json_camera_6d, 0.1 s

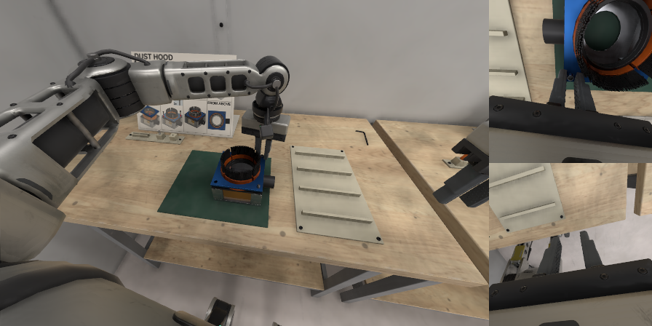R 348 54 264, 0 71 71, 99 12 -11, 30. L 52 -27 475, 0 70 71, -94 -24 23, 13. Base. Head 17 45. Camera 404, 0 -71 -71
{"right": {"position": [0.348, 0.054, 0.264], "rotation": [0.163, -0.697, 0.698, 0.987, 0.116, -0.115], "gripper": 0.030}, "left": {"position": [0.052, -0.027, 0.475], "rotation": [-0.330, 0.671, -0.664, -0.944, -0.236, 0.231], "gripper": 0.013}, "base": [0.000, 0.000, 0.000], "head": [0.305, 0.785]}

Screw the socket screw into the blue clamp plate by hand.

{"right": {"position": [0.348, 0.055, 0.264], "rotation": [0.163, -0.697, 0.698, 0.987, 0.116, -0.115], "gripper": 0.030}, "left": {"position": [0.052, -0.027, 0.475], "rotation": [0.169, 0.700, -0.694, -0.986, 0.117, -0.122], "gripper": 0.013}, "base": [0.000, 0.000, 0.000], "head": [0.304, 0.785]}
